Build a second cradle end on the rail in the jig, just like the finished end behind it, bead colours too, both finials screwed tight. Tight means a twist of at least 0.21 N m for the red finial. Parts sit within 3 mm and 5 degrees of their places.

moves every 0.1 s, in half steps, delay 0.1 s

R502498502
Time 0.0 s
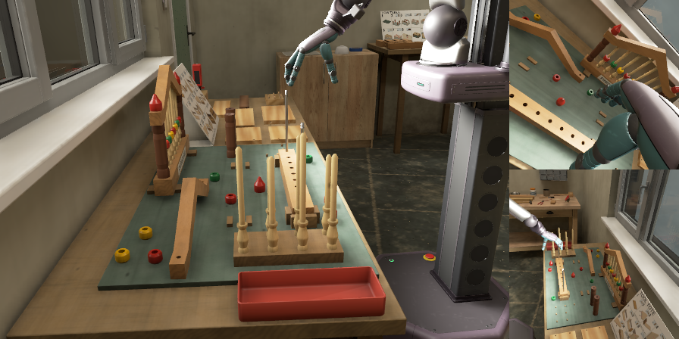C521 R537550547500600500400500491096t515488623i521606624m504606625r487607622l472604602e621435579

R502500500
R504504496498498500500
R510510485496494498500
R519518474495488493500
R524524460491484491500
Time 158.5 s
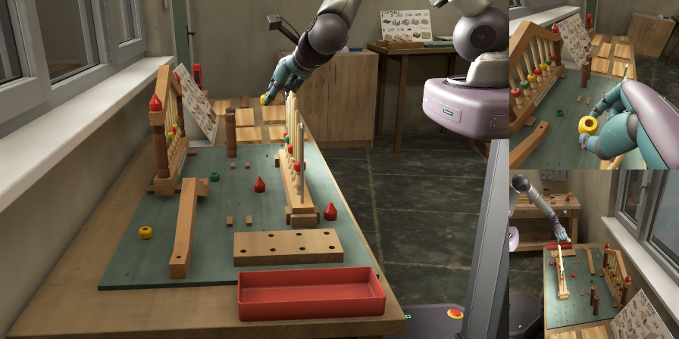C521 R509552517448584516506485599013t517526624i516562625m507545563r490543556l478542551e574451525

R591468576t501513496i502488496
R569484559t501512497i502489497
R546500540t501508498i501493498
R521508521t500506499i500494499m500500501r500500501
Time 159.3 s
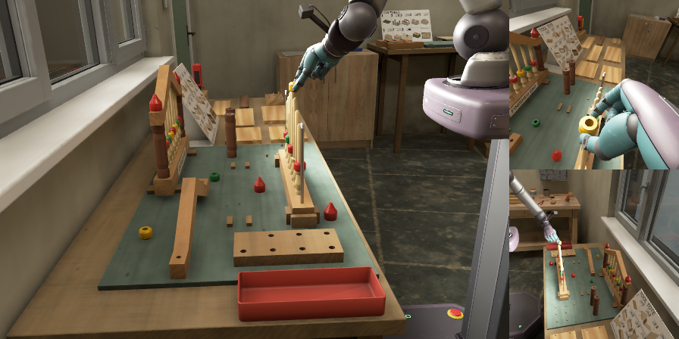C521 R525549531448584516506485599014t516525624i515564626m507545564r490542557l478541552e596440524

hold
hold
R502500500
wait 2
R500506496
R498514494
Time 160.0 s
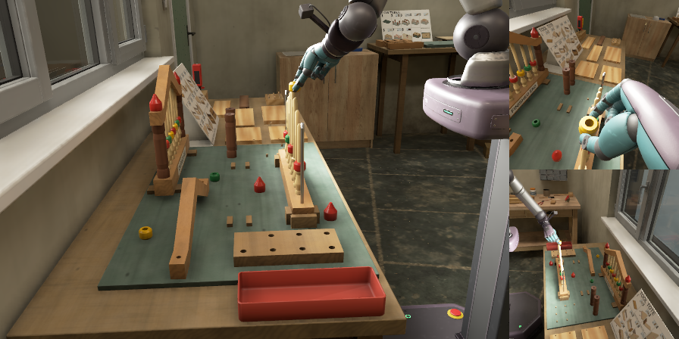C521 R525549531448584516506485599013t516525624i515563625m507544565r490542558l479541553e596440524

R498524494
R500530498
R502534500
R502538500
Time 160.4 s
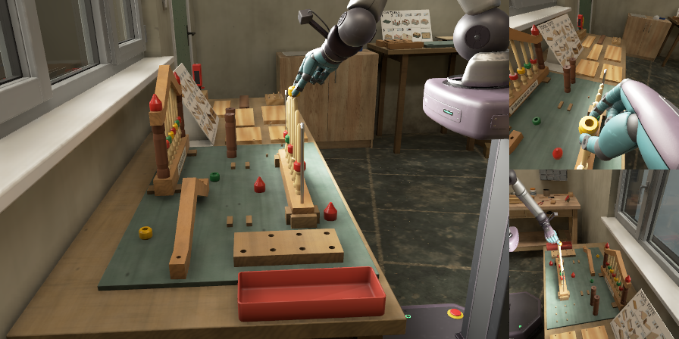C521 R524552530448584516506485599013t516525624i515563625m507544565r490542558l479541553e591443526

R502552500
R502568500e424554531
R500582500e412568532
R498586502e411576528
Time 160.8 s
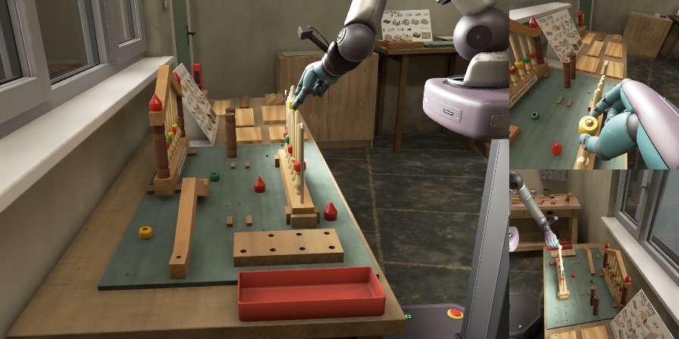C521 R524561530448584516506485599013t516525624i515563625m507544565r490542558l479541553e581448529

R498588500e413578520
R502588500e417580516
R506588500
R506588500
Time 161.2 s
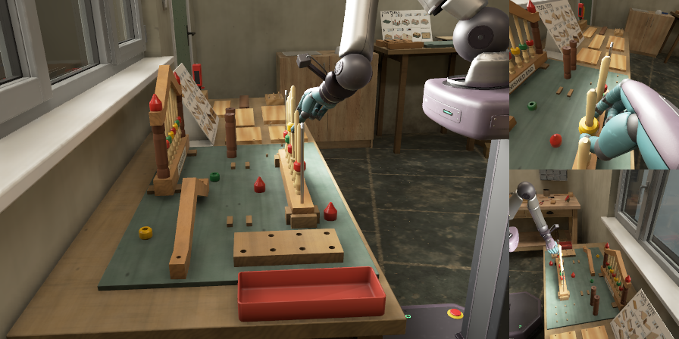C521 R524574530448584516506485599013t516525624i515563625m507544565r490542558l479541553e566462534

R506582502
R504570500
R502544500
hold
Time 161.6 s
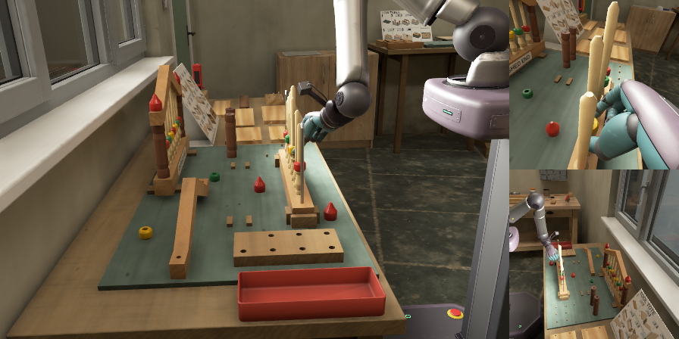C521 R524589530448584516506485599013t516525624i515563625m507544565r490542558l479541553e555476534

R502506500
Rt501506499
Ri501493499
Rt500505499i501494499
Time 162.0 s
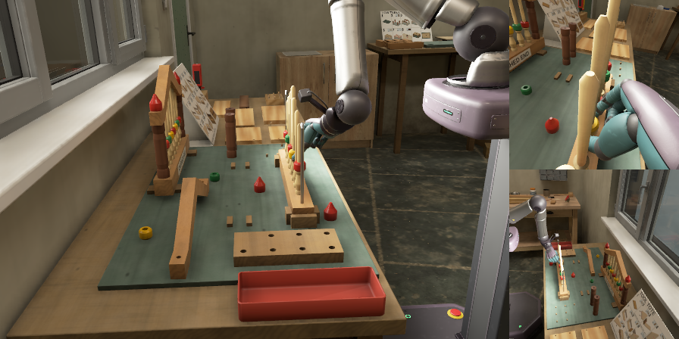C521 R524593530448584516506485599013t517526624i515563625m507544565r490542558l479541553e553478534

Rt499502500i500498500
Rt499499500i500501500
Rt500496500i500503500
Rt500495500i500504500
